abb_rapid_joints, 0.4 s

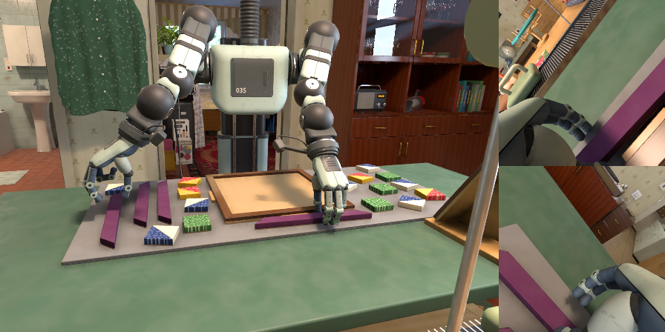R joints 115 -10 -19 73 19 -36 71, 598 -351 63, 0 1 -100, 16 -99 -1, 36, tips 13 15 104, 20 64 105, 5 64 105, -9 34 56. L joints 110 -11 18 65 23 -7 7, 661 66 26, -1 -1 -100, -100 -9 1, 35, tips 12 -14 104, 20 -62 105, 5 -62 105, -8 -34 56. Torso joints 680. Base. Camera 1229 -172 297, -95 14 -28, 14 99 1
T_ROB_R: MoveAbsJ [114.6,-10.1,-18.7,73.0,19.1,-36.3,70.7], vmax, fine, tool0;
T_ROB_R: g_MoveTo 35.7;
T_ROB_R: Set_thumb [12.7,15.3,104.4];
T_ROB_R: Set_index [19.6,63.6,105.1];
T_ROB_R: Set_middle [5.4,63.5,105.1];
T_ROB_R: Set_ring [-8.8,33.8,55.7];
T_ROB_L: MoveAbsJ [110.1,-10.8,17.9,65.0,23.0,-7.3,6.5], vmax, fine, tool0;
T_ROB_L: g_MoveTo 34.8;
T_ROB_L: Set_thumb [12.2,-14.5,104.4];
T_ROB_L: Set_index [19.8,-61.7,105.1];
T_ROB_L: Set_middle [5.3,-62.0,105.0];
T_ROB_L: Set_ring [-8.3,-34.0,55.6];
Set_torso [679.9];
Set_base [0.0,0.0,0.0];

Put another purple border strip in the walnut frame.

T_ROB_R: MoveAbsJ [114.7,-10.1,-18.7,73.2,19.1,-36.3,70.7], vmax, fine, tool0;
T_ROB_R: g_MoveTo 35.6;
T_ROB_R: Set_thumb [12.8,15.3,104.4];
T_ROB_R: Set_index [19.6,62.9,105.5];
T_ROB_R: Set_middle [5.3,63.1,105.3];
T_ROB_R: Set_ring [-8.8,33.8,55.6];
T_ROB_L: MoveAbsJ [109.7,-10.8,17.8,64.9,22.9,-7.0,6.5], vmax, fine, tool0;
T_ROB_L: g_MoveTo 31.2;
T_ROB_L: Set_thumb [13.1,-17.8,103.8];
T_ROB_L: Set_index [20.5,-62.3,105.0];
T_ROB_L: Set_middle [5.3,-62.1,105.9];
T_ROB_L: Set_ring [-8.3,-34.0,55.8];
Set_base [0.1,-0.1,0.0];
